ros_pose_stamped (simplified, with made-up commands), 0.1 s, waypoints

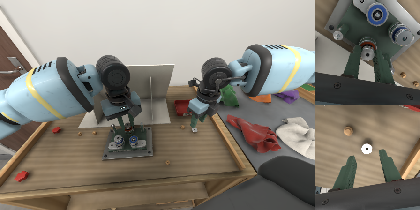R 427 -278 937, 0 0 -100, 26 -97 0, 41. L 496 -11 952, 1 0 -100, -17 99 0, 23. Base. Camera 204 -28 1288, 71 -25 -66, -33 -94 0
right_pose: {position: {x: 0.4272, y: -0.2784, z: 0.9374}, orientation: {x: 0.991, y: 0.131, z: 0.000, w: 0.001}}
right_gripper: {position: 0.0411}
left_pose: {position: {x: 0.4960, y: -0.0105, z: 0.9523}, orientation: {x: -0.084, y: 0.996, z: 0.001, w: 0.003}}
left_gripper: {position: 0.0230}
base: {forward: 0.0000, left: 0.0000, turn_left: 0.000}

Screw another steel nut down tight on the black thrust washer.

right_pose: {position: {x: 0.4272, y: -0.2783, z: 0.9379}, orientation: {x: 0.992, y: 0.126, z: 0.000, w: 0.002}}
left_pose: {position: {x: 0.4949, y: -0.0104, z: 0.9526}, orientation: {x: -0.088, y: 0.996, z: 0.003, w: 0.000}}
left_gripper: {position: 0.0380}
base: {forward: 0.0000, left: -0.0004, turn_left: 0.001}
